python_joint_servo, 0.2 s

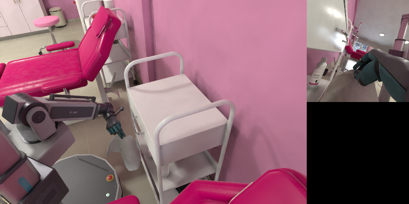R joints 10 53 8 112 111 -30, 308 -256 577, -34 -70 -62, -61 -34 72, 1, tips 15 43 119, 25 59 122, 6 58 123, -8 29 64, -17 31 56. Torso joints 412. Camera -300 -795 1453, 68 36 -63, 42 -90 -7
arm.servo_j([0.175, 0.923, 0.008, 1.956, 1.930, -0.516])
arm.gripper.move(0.001)
arm.move_thumb(0.015, 0.043, 0.119)
arm.move_index(0.025, 0.059, 0.122)
arm.move_middle(0.006, 0.058, 0.123)
arm.move_ring(-0.008, 0.029, 0.064)
arm.move_little(-0.017, 0.031, 0.056)
torso.move(0.412)

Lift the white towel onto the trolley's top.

arm.gripper.move(0.000)
arm.move_thumb(0.017, 0.054, 0.115)
arm.move_index(0.022, 0.050, 0.119)
arm.move_middle(0.005, 0.048, 0.119)
arm.move_ring(-0.008, 0.029, 0.063)
arm.move_little(-0.017, 0.031, 0.057)
